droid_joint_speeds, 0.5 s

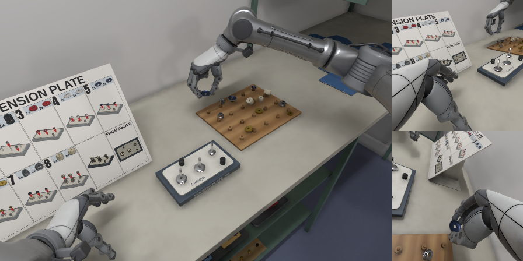R joints 53 62 -36 93 91 -70 -21, 702 -321 117, 0 0 -100, 57 82 0, 24, tips 15 31 134, 25 72 135, 7 71 135, -10 44 65. L joints 62 75 -72 117 -106 26 -134, 532 127 78, -6 -45 -89, -91 40 -14, 104, tips 9 10 133, 25 -112 135, 6 -113 135, -11 -113 131. Torso joints 679. Base. Camera 189 160 601, 56 -47 -68, -67 -74 -4

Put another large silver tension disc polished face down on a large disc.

[-0.09, 0.02, -0.07, 0.57, -0.39, 0.10, 0.76, 0.91, 0.000, 0.000, 0.000, 0.000, 0.000, 0.000, 0.000, 0.000, 0.000, 0.000, 0.002, -0.002, 0.00, 0.00, 0.00, 0.00, 0.00, 0.00, 0.00, 0.00, 0.000, 0.000, 0.000, 0.000, 0.000, 0.000, 0.000, 0.000, 0.000, 0.000, 0.000, 0.000, 0.000, 0.000, 0.000, 0.000]
